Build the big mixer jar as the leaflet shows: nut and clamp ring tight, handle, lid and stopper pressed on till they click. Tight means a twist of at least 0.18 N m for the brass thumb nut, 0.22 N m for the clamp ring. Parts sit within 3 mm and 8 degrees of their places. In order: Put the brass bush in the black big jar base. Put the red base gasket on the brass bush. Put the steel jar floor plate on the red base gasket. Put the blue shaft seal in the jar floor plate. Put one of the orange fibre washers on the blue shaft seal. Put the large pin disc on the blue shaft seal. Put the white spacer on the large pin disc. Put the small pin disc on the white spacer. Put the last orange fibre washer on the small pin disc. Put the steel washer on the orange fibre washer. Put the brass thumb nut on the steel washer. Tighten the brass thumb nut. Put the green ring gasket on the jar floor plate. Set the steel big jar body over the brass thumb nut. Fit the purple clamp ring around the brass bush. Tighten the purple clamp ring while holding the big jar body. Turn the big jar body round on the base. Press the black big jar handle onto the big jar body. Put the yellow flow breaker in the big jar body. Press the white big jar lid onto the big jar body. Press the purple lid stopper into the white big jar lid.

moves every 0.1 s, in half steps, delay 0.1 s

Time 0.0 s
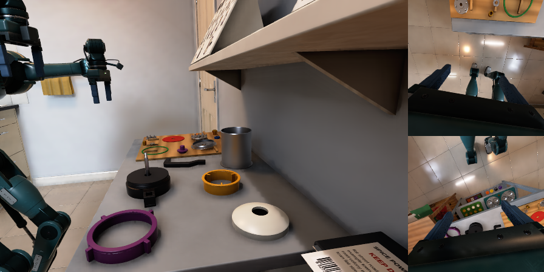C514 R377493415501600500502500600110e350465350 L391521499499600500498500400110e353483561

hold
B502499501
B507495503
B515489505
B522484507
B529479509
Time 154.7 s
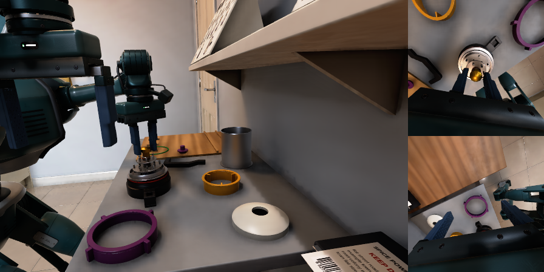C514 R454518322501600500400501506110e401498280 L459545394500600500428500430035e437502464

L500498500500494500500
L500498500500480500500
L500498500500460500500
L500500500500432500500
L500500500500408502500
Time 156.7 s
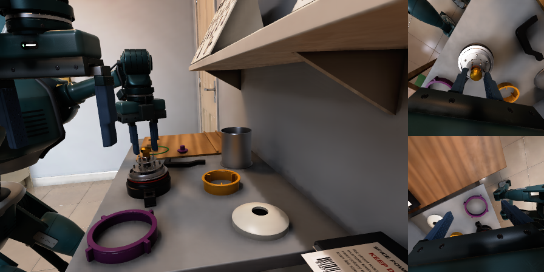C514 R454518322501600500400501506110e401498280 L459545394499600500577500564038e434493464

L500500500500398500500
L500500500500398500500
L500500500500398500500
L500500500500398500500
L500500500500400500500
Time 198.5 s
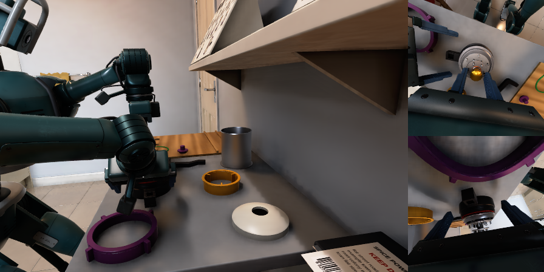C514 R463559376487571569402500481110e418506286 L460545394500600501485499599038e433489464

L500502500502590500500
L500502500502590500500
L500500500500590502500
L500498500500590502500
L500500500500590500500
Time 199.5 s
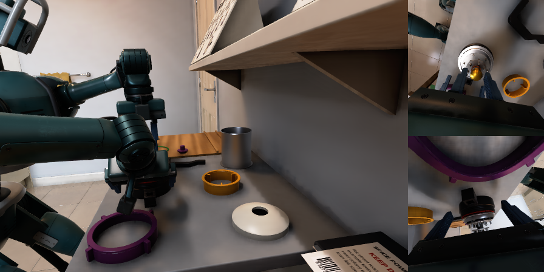C514 R463559376487571569402500481110e418506286 L460545394500600501594499533038e435495464

hold
hold
hold
hold
L500502500500490500500
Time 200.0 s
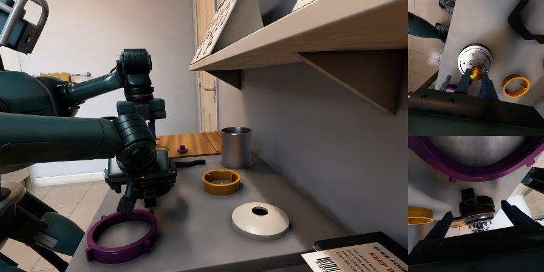C514 R463559376487571569402500481110e418506286 L460545394500600501594499533025e435495464

L500502500500478500500
L500504500500472500500
L500504500500470500500
L500504500500466500500
L500504500500462500500
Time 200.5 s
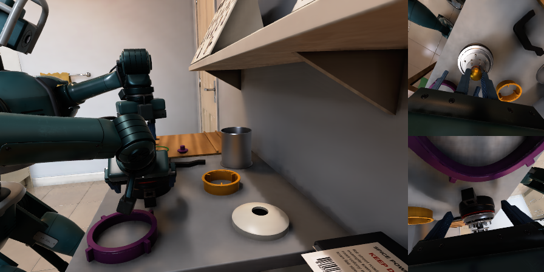C514 R463559376487571569402501481110e418505286 L460545394500600501585499552025e435495464

L500504500500462500500
L500504500500460500500
L500504500500448500500
L500504500500432500500
L500504500500424500500
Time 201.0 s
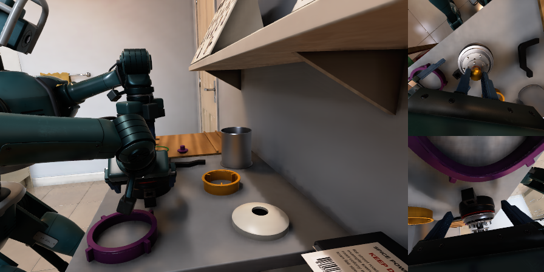C514 R463559376487571569402500481110e418506286 L460545394500600501561499579025e434493464

L498504500500424500500
L498504500500424500500
L498504500500424500500
L498504500500424500500
L498504498498424500500
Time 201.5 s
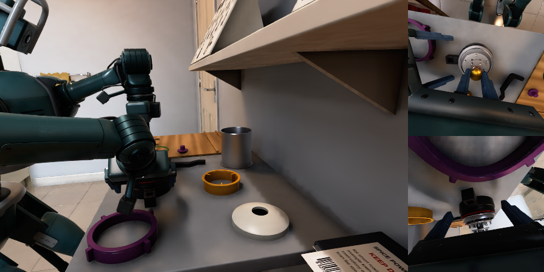C514 R463559376487571569402500481110e418506286 L460545394500600501486499599025e434491464

L498504498498424500500
L498504498500424500500e494484496
L498504498500424500500
L498504498498426500500
L500504498498426500500
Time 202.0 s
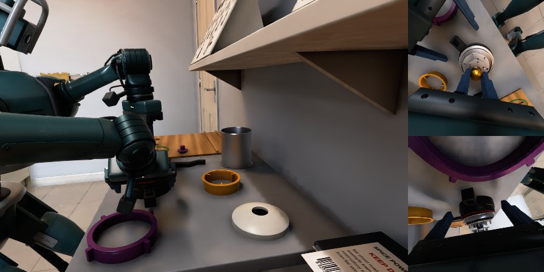C514 R463559376487571569402501481110e418505286 L460545394500600501424499565025e432487463

L500504498498428500500
L500504498500452500500
hold
hold
L500500500
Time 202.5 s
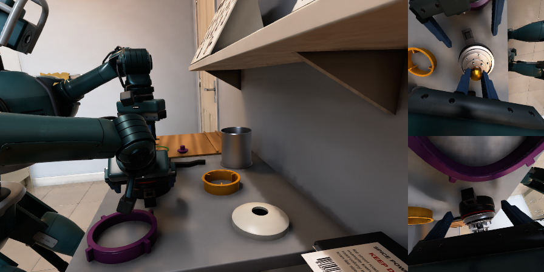C514 R463559376487571569402500481110e418505286 L460545394500600501404499528025e431484463

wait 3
L500500500500500500540
L500500500500500500540
L500500500500500500540
L500500500500500500540
L500500500500500500540
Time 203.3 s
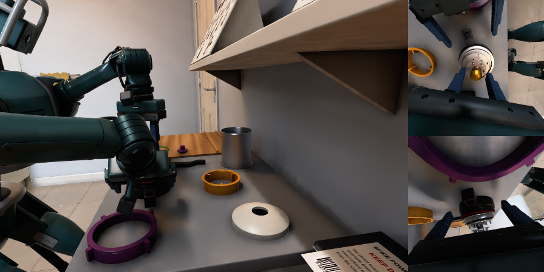C514 R463559376487571569402500481110e418505286 L460545394500600501404499528050e431484463

L500500500500500500540
L500500500500500500540
L500500500500500500537
hold
hold
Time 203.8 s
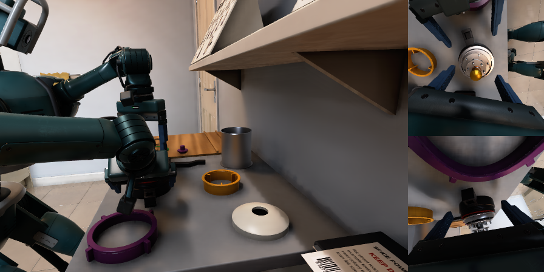C514 R463559376487571569402500481110e418505286 L460545394500600501404499528095e431484463

hold
hold
hold
L500514500500492500500
L500532500498480500500
L500542500498478502500
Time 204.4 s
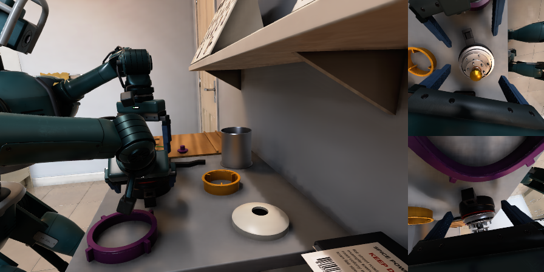C514 R463559376487571569402500481110e418505286 L460546394500600501403499526110e431484463

L500542502500482502500
L498536500500490500500
L498530502
L500518502
L500506500
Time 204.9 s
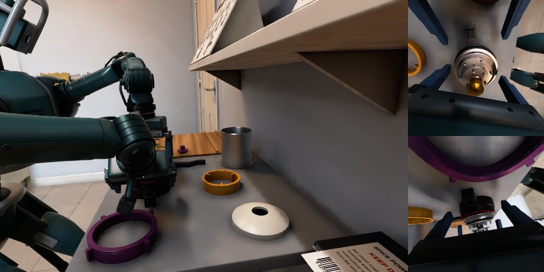C514 R463559376487571569402500481110e418505286 L459556395499600501401499513110e433488463

hold
L500500500
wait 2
L500502500
L502506500
L502510500
L500510500
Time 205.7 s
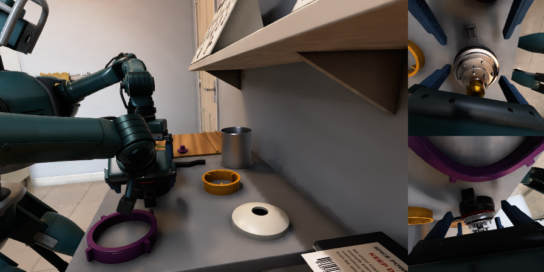C514 R463559376487571569402500481110e418505286 L459558395499600501401499513110e433489463

L500508500
L500508500
L500506500
L500504500
hold
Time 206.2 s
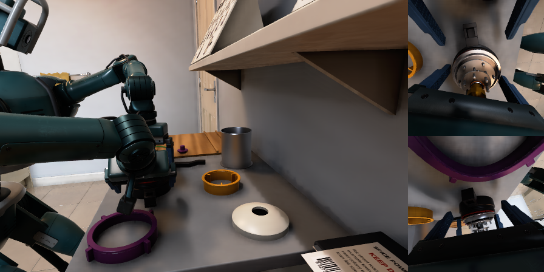C514 R463559376487571569402500481110e418505286 L460560395499600501401499513110e433490463

L502500500
hold
L502500500
hold
L502500500
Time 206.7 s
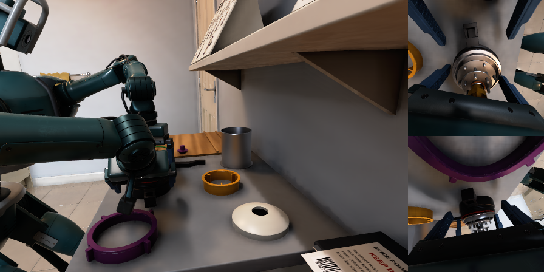C514 R463559376487571569402500481110e418505286 L460560395499600501401499513110e433490463

L502500500
L502500500
L502500500
hold
L502500500
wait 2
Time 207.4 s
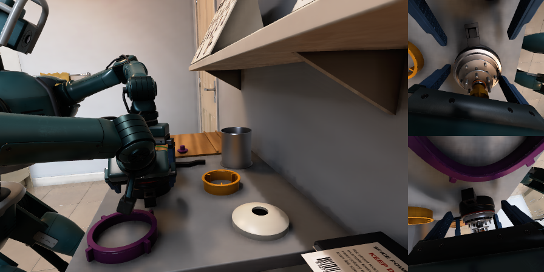C514 R463559376487571569402500481110e418505286 L461560395499600501401499513110e434490463

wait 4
R504480480 L500498500
R508458458498500500500 L498492500
R504446440486504500500 L496480500
R496442428470508498500 L496470500
R488440420462510498500 L498460500
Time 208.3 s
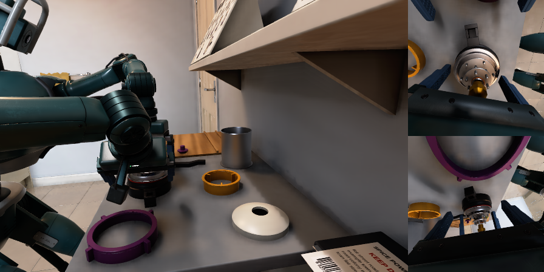C514 R464550366489576564401500484110e413505283 L460557395499600501401499513110e433489463

R480440416460510498500 L500454500500500500460
R476440414460510498500 L500458500500500500460
R478438414460512498500 L500464500500500500460
R480438414458512498500 L500474500
R482438416458510498500 L500486500
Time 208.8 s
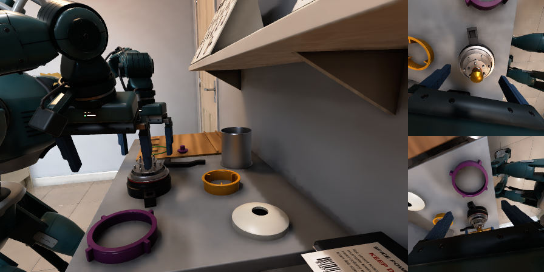C514 R459535345496593537400498494110e404504279 L460547395499600500401499513110e431484463

R484442424462510498500 L500494500500500500460
R484448432468510498500e494480502 L500498500500500500460
R488458446474506500500e494478502 L500500500500500500460
R492468458478504500500e492470504 L500500500500500500463
R496482476486504500500e490476502
